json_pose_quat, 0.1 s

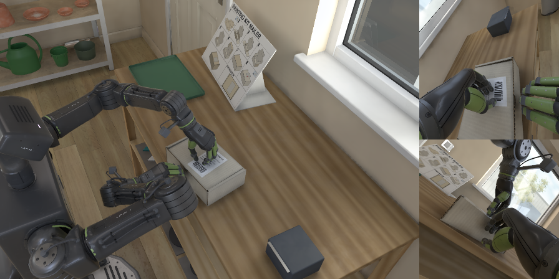R 440 -4 843, 74 -3 -67, 67 4 74, 18, tips 15 30 125, 21 63 125, 4 63 125, -13 63 121, -27 65 109. L 531 -6 890, -2 2 -100, -64 76 3, 15, tips 15 -31 124, 21 -62 125, 4 -61 125, -13 -63 122, -28 -65 109. Base. Camera 138 -763 1843, 34 62 -71, 88 -47 2
{"right": {"position": [0.440, -0.004, 0.843], "rotation": [0.302, 0.636, 0.656, 0.271], "gripper": 0.018, "thumb": [0.015, 0.030, 0.125], "index": [0.021, 0.063, 0.125], "middle": [0.004, 0.063, 0.125], "ring": [-0.013, 0.063, 0.121], "little": [-0.027, 0.065, 0.109]}, "left": {"position": [0.531, -0.006, 0.890], "rotation": [0.007, 0.343, -0.939, -0.013], "gripper": 0.015, "thumb": [0.015, -0.031, 0.124], "index": [0.021, -0.062, 0.125], "middle": [0.004, -0.061, 0.125], "ring": [-0.013, -0.063, 0.122], "little": [-0.028, -0.065, 0.109]}, "base": [0.000, 0.000, 0.000]}

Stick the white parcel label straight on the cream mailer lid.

{"right": {"position": [0.441, -0.004, 0.843], "middle": [0.004, 0.062, 0.125]}, "left": {"position": [0.527, -0.005, 0.892], "rotation": [0.012, 0.341, -0.940, -0.024], "gripper": 0.016, "thumb": [0.015, -0.032, 0.124], "index": [0.022, -0.063, 0.126], "middle": [0.003, -0.063, 0.126]}}
